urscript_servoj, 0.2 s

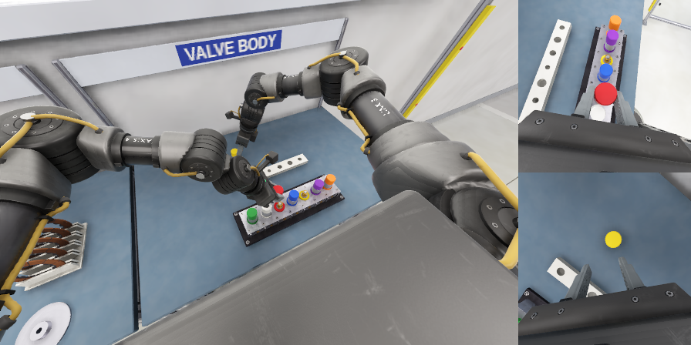R joints 93 26 -113 78 -52 7 -87, 645 -193 106, 17 23 -96, 78 -62 -1, 51. L joints 91 -7 -103 108 -42 -17 -71, 348 -203 174, 0 -61 -79, -100 0 0, 35. Torso joints 826. Base. Camera 117 -33 653, 54 -26 -80, -43 -90 0
servoj([1.6234, 0.4498, -1.9764, 1.3533, -0.9134, 0.1232, -1.5121]) # right
rq_move(138) # right
servoj([1.5966, -0.1292, -1.7902, 1.8903, -0.7327, -0.2974, -1.2423]) # left
rq_move(174) # left
set_torso([0.826])
set_base([0.000, 0.000, 0.0000])

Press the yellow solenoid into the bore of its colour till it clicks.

servoj([1.5817, 0.3483, -1.9845, 1.1595, -0.9089, 0.1484, -1.4864]) # right
servoj([1.5252, -0.1763, -1.8360, 1.8057, -0.6897, -0.3289, -1.3110]) # left
rq_move(253) # left
set_torso([0.825])
set_base([0.000, 0.000, 0.0001])
